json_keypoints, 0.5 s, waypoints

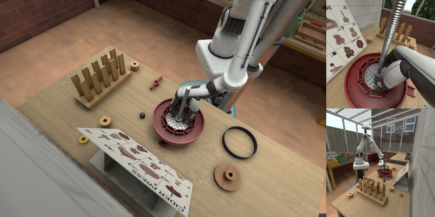R 424 397 87, 26 32 -91, 76 -65 0, 22, tips 21 36 177, 21 95 179, 9 64 90, -14 59 81, -31 58 74. Base. Camera 635 768 783, -17 -51 -84, -98 20 8
{"arm": {"points": [392.5, 359.5, 196.5, 408.0, 411.0, 87.2, 439.9, 384.0, 87.0], "thumb": [21.3, 36.0, 177.0], "index": [21.2, 94.6, 178.6], "middle": [9.4, 63.6, 90.5], "ring": [-14.0, 59.2, 81.3], "little": [-31.2, 58.4, 74.0]}, "base": [0.0, 0.0, 0.000]}

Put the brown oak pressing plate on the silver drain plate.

{"arm": {"points": [390.4, 356.9, 215.9, 403.4, 410.5, 106.5, 440.2, 379.3, 106.3], "thumb": [21.3, 30.6, 176.0], "index": [21.0, 100.8, 178.4], "middle": [8.9, 61.4, 103.2], "ring": [-13.9, 57.2, 91.0], "little": [-29.9, 55.9, 83.6]}}
